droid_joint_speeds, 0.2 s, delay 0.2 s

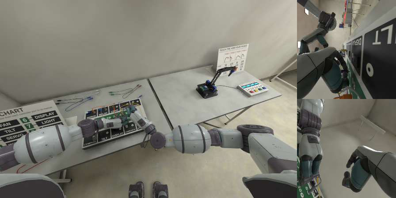R joints 53 39 -96 121 -76 -55 85, 499 105 191, 87 35 -34, 11 54 84, 5, tips 24 40 133, 27 77 136, 9 54 93. L joints 26 68 -57 116 -17 10 5, 505 191 56, 77 -28 -57, 20 96 -20, 0, tips 20 -44 132, 29 -70 135, 9 -54 86. Torso joints 546. Base. Head 0 51. Camera 134 0 740, 63 0 -78, 0 -100 0

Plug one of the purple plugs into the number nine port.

[0.00, -0.01, 0.00, 0.00, 0.00, 0.00, -0.01, 0.96, 0.000, 0.000, 0.000, 0.000, 0.000, 0.000, 0.000, 0.000, 0.000, 0.47, 0.12, -0.48, 0.14, -0.14, -0.25, 0.16, 0.94, -0.002, -0.003, -0.005, 0.002, 0.010, -0.004, 0.000, 0.000, 0.000, 0.000, 0.000, 0.000, 0.00, 0.00, 0.00]
